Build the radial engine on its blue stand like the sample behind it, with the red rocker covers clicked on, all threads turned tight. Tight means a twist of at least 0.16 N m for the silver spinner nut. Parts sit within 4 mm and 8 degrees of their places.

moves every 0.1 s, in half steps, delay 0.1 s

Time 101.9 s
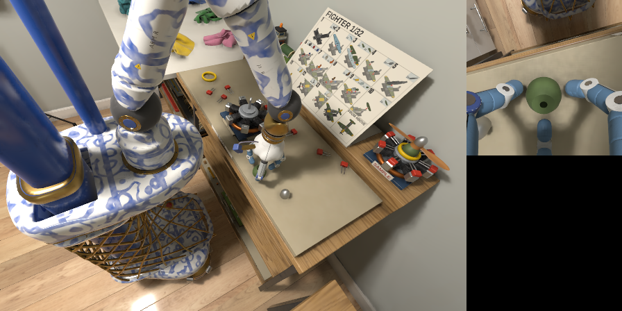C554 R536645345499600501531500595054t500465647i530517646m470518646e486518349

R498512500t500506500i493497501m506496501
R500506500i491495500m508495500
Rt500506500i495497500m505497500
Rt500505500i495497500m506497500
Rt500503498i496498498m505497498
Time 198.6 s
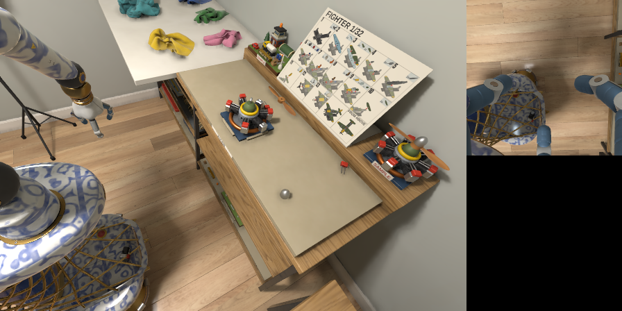C554 R391666399488598517598514488074t500453647i538522647m462522647e399543333

R562584480484512495500t500512500i489494500m510494500
R560584476484512495500t500512500i495497500m505497500
R558584472484512495500t500510500i495497500m504498500
R556582470484510495500t500502499i495497498m506497498
R555584464484510495500t500501500i498499500m502499500
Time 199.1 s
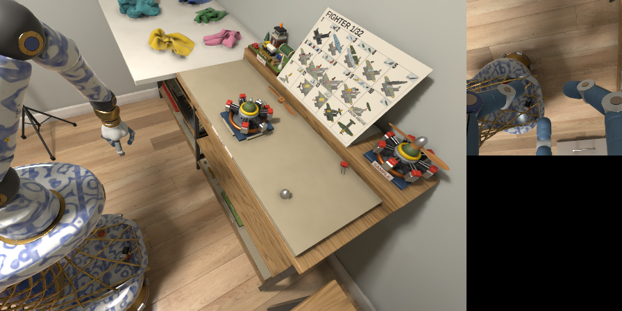C554 R408690393492600504597508476047t500468647i527516647m473515647e411555349

R551582458488514497500t500502499i498499499m502499499
R548582453492514499500t500506499i495497499m505497499
R544582449494514504500t500499500i501500500m499500500
R538580443494516506500t500501500i497498499m503499499
R533580438496516506500t500499501i503502501m497502501
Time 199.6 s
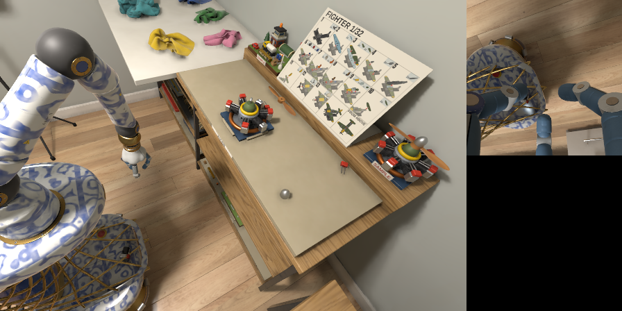C554 R420713380491599495593507463040t500470646i524513646m477513646e423571360

R529580436496514506500
R523578433494514506500
R517578431494516506500
R509578430496516506500
R501576428496514504500
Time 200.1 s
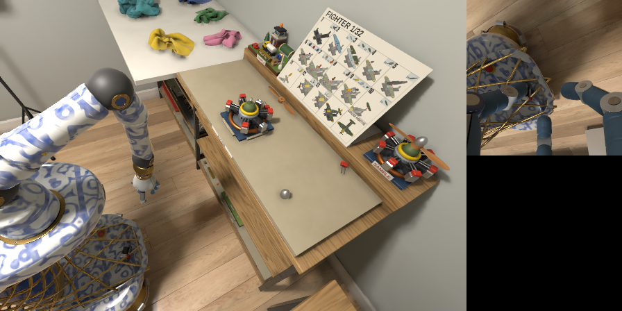C554 R426735362483598491586510450043t500470647i526515646m475515646e438590359

R491576427496510502500
R485576427498506500500
R477574428502504496500e505584516
R469572432502502494500e490590529
R459570435502500494500
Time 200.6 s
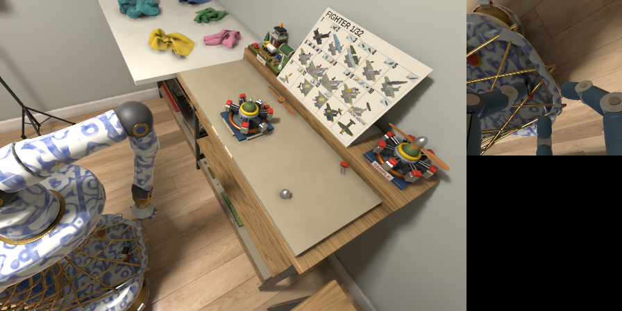C554 R422756342482598491582510443044t500470647i526515646m475515647e446613359

R451570434502498494500
R444566438505500490500e457608537
R438562443505500488500e443614536
R436556449507500484500
R441550458509500483500
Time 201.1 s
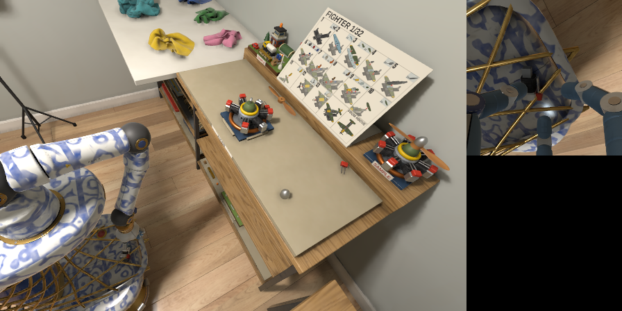C554 R408775325490599495582505444044t500470647i526515646m475515647e437641367

R454534469507500484500
R469522480505500488500
R485510489e476526504
Re490508505
hold
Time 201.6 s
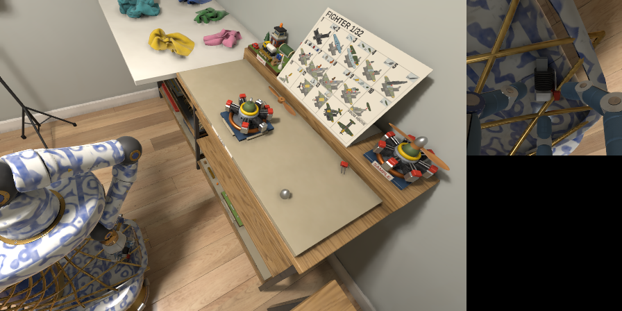C554 R400782319500600499583499444044t500470647i526515646m475515647e426660368

hold
R500506500t500503500i498499500m502499500
R500510500t500505500i496498500m504498500
R500512500t500505500
R500512500t500505500i496498500m504497500
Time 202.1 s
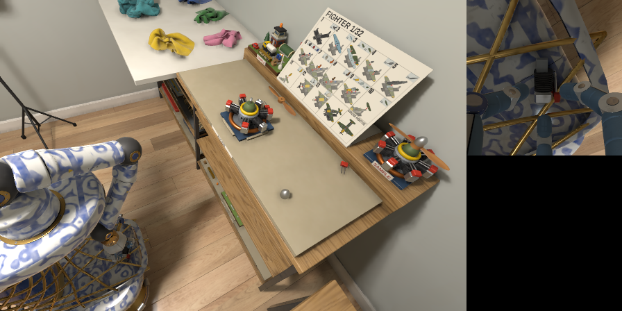C554 R400783319500600499583499444038t500473647i523514646m477514647e426661368

R500510500t500505500i496498500m504497500
R500510500t500505500i496498500m504497500
R500512500t500505500i496497500m504498500
R500512500t500505500i496497500m504498500
R500510500t500505500i496497500m504498500
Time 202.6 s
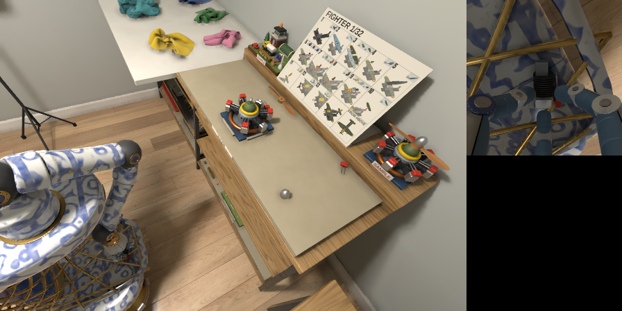C554 R400787319500600499583499444024t500481647i518510647m482510647e425663367

R500510500t500505500i496498500m504498500
R500510500t500505500i496498500m505498500
R500508500t500505500i496498500m505497500
R500506498t500505500i496498500m505497500
R498504498t500505500i496497500m505497500
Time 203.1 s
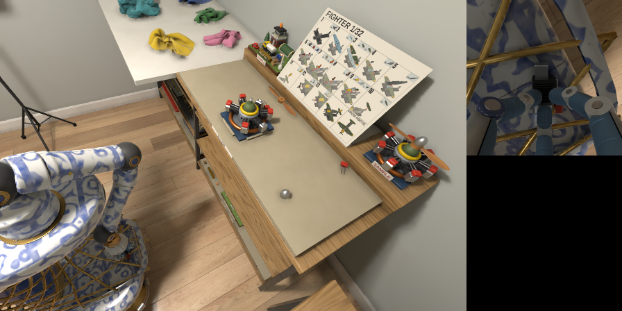C554 R400789319500600500583500444010t500489647i512507647m489507647e425665366

R498504500t500505500i495497500m505497500
R500506500t500505500i500500499m505497500
R498506504t500501499i497498498m503498498
R496506506t500504497i492494495m507495494
R495504512
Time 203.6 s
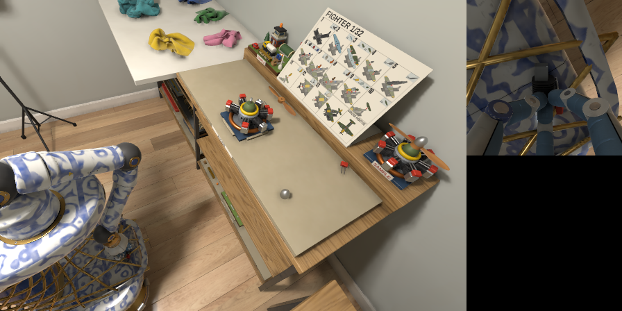C554 R400790319500600499583499444002t500495646i510508647m493505648e425665366

R493504516t500503498m507495495
R493504518
R493504518
R493504518e485498511
R493504518
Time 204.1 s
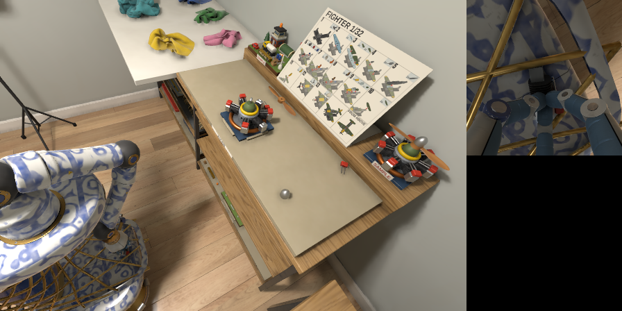C554 R398790322500600499583499444000t500495645i508505646m493505646e424664368

R495504514
R497502510
R497500508
R500496504
R500490502t500496500i501500499m500499498
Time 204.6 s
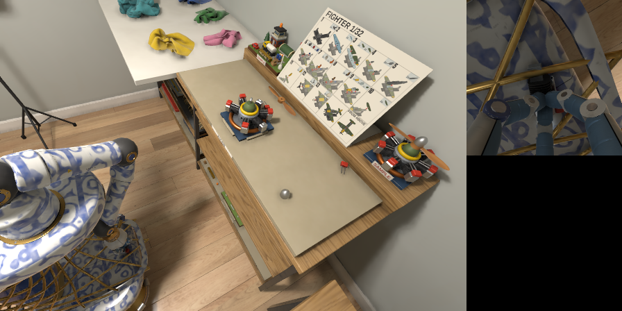C554 R397790324500600499583499444000t500494645i507505645m493505646e422664369

R500486500t500484502i512506501m488506501
R500490498t500477501i518510501m481510501
R502496494t500480501i517510502m482510502
R502500494
R500500494m495503500
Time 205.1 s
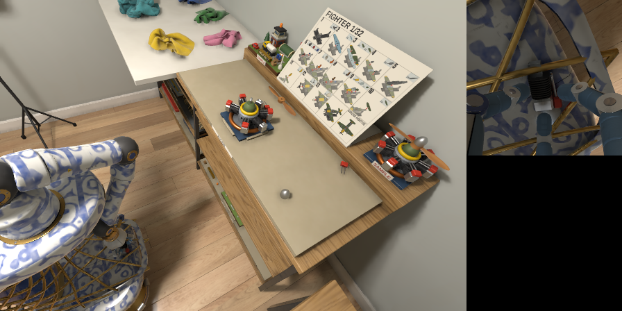C554 R397788324500600499583499444040t500471647i524514647m476514647e422662370

R500498494i502501500
R500498494
R500498494
R500498494
R500500494
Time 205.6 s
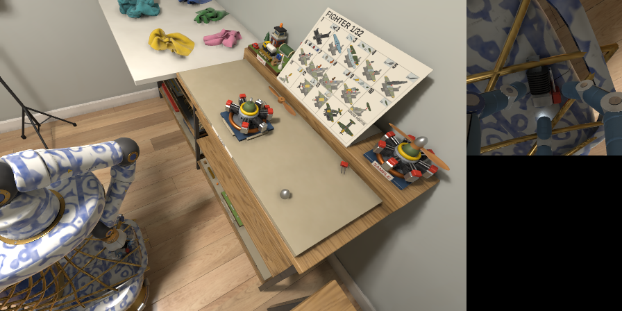C554 R398787322500600499583499444046t500469647i527515647m473515647e423663369

R500500494
hold
hold
hold
R498506500500488500500t500503499i497498499m503498499
R498514502500478500500t500507498i491495497m509495497
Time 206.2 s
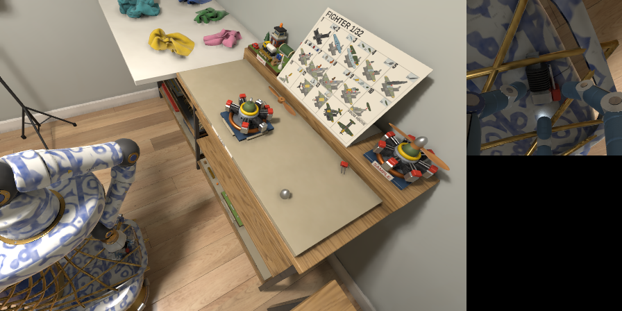C554 R398787321500600499583500444046t500469647i527515647m473515647e423663368

R498524502500480500500t500503499i496498499m503498499
R498528500500486500500t500499501i501501501m498501501e476522502
R500526500m496502502e482520501
R500520500
R500512500
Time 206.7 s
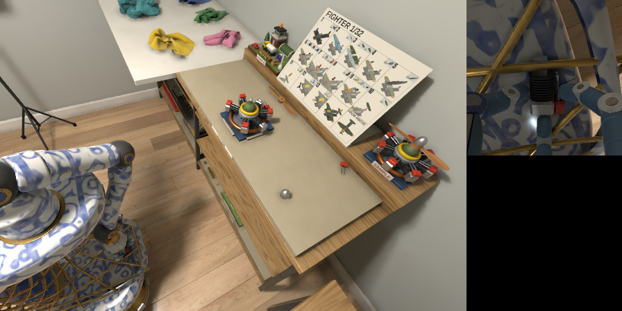C554 R397793322500600499590500456040t500472647i524514646m476514646e418668369

hold
hold
Rt500503500i498498500m503498500
Rt500506500i496497500m505497500
Ri495497500
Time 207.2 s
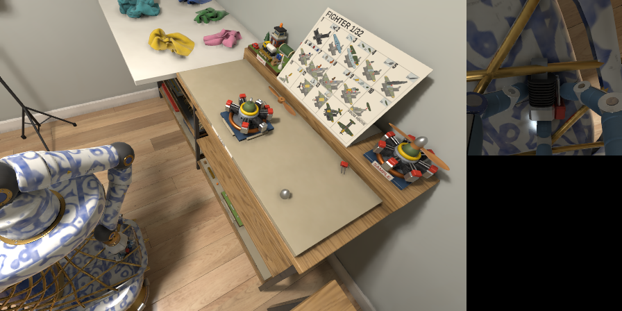C554 R397795322500600499590500456039t500473647i524514647m476513647e417669369

Rt500502499i499499499m502499499
Rt500506497i492495496m508496496
Rt500512495i486492493m515492493
Rt500515494i482489491m518490491
hold
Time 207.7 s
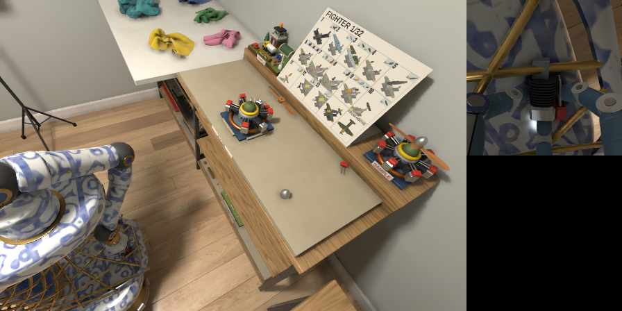C554 R397795322500600499590500456032t500476646i522513646m480512646e417669369

Rm515491493
hold
Rm514492493
Rt500515494i482488491m516491492
Rt500516493i480487489m518490491
hold
R500498496500506500500
R503496492500512500500
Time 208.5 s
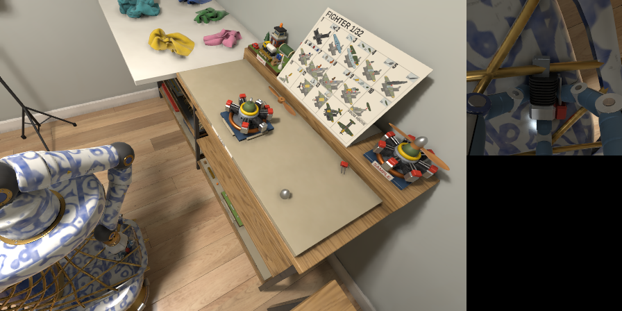C554 R397795322500600499590500456030t500476646i521512646m481511645e417669369

R503496490500520500500t500517492
R503498490500528500500
R503498492500534500500
R502496494500536500500t500516493i481486489
R500492496500536500500e530492476
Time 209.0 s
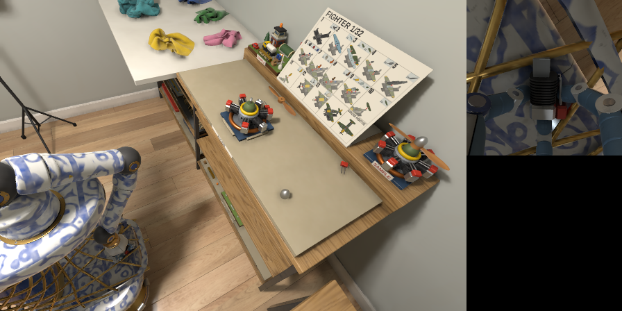C554 R398794319500600499576499435030t500477646i521513646m482511645e424668364

R500488498500536500500e528488480
R500482500500534500500e529484482
R500476502500528500500
R500470504500520500500
R502466504500514500500
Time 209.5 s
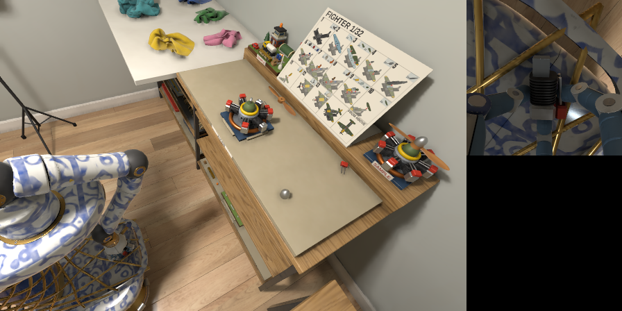C554 R398789319500600499553499415030t500476646i521512646m482511645e432665358

R506462504500508500500
R506464504i481485489m517490491
R504478504
R502492502
hold
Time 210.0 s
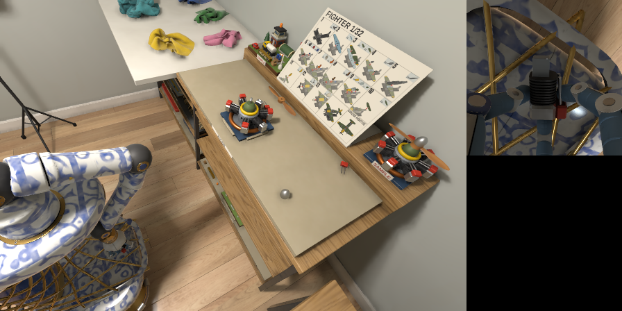C554 R399781320500600499549499413030t500476646i521512646m482511645e437658358

hold
R512490505500500504500e508482505
R525478512497500508500
R545464521495500512500
R560452528493502514500
R570442531491504515500
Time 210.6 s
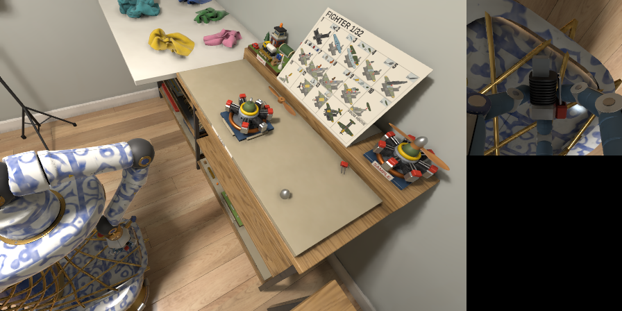C554 R404777323495600497549500413030t500476646i521512646m482511645e441649359

R574436531493506514500i482484489m516490492
R576432530493510508500
R572430527496514506500
R569426523496514504500
R569422519496516502500
